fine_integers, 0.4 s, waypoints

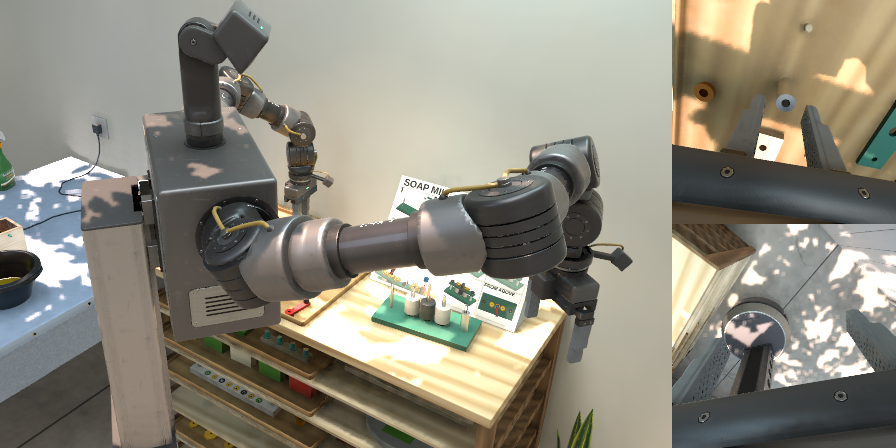R 533 -353 373, 0 0 -100, 0 -100 0, 110. L 385 652 87, 0 0 -100, -72 -70 0, 35. Base. Camera -66 -1075 1029, 27 84 -47, 95 -30 2
53280,-35307,37281,-31410,5,24,11000,38477,65220,8748,28913,-12229,65,3512,0,0,0

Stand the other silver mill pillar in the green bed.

53244,-35302,37303,-31410,5,16,11000,38357,65059,4180,28935,-12228,74,3512,31,2,2
